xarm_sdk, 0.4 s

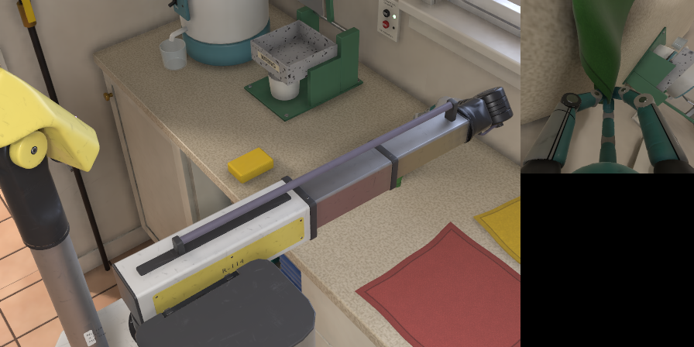R 215 -805 986, 77 0 -64, 64 0 77, 5, tips 0 -8 146, 9 8 148, -9 8 147. Camera -737 270 2114, 63 -39 -67, -57 -82 -6
arm.set_servo_cartesian([214.8, -805.2, 985.9, 129.7, -0.2, 90.0])
arm.set_gripper_position(31)
arm.move_thumb(0.0, -7.6, 145.8)
arm.move_index(9.1, 7.8, 147.6)
arm.move_middle(-9.1, 7.8, 147.4)

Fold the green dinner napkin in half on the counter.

arm.set_servo_cartesian([214.9, -805.4, 990.0, 129.7, -0.2, 90.0])
arm.set_gripper_position(0)
arm.move_thumb(0.0, -2.3, 143.2)
arm.move_index(9.4, 5.2, 147.0)
arm.move_middle(-9.1, 5.6, 147.0)
